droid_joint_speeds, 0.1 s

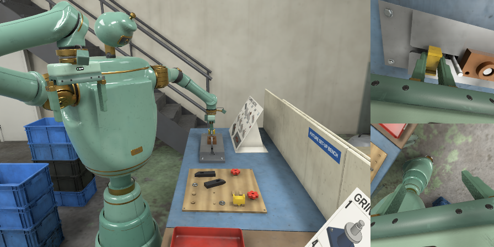R joints 141 65 -106 123 -105 129 -168, 328 -291 451, 0 0 -100, 0 -100 0, 110. L joints 97 121 -132 76 116 -60 2, 35 710 62, 0 0 -100, 56 -83 0, 22. Torso joints 402. Base. Camera 925 -584 588, -63 73 -28, 76 64 -4

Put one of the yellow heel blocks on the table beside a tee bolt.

[0.00, 0.00, 0.00, 0.00, 0.00, 0.00, 0.00, 0.00, 0.00, -0.01, 0.00, 0.01, -0.01, 0.01, 0.01, 1.00, 0.000, 0.000, 0.000, 0.00]
